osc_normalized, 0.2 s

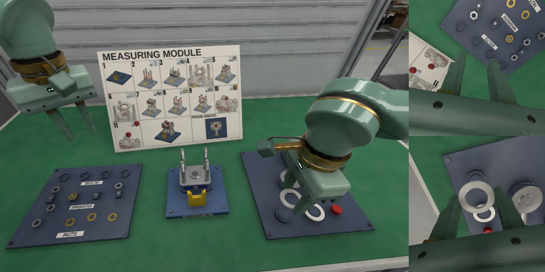R 387 -184 83, 1 0 -100, 100 9 1, 45. L 480 255 183, 0 0 -100, -57 82 -1, 30. Base. Camera 183 0 434, 75 0 -67, 0 -100 0

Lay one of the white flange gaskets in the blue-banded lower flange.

[0.026, 0.061, 0.228, 0.000, 0.000, 0.000, 0.27, 0.000, 0.000, 0.000, 0.000, 0.000, 0.000, 0.46, 0.000, 0.000, 0.000]
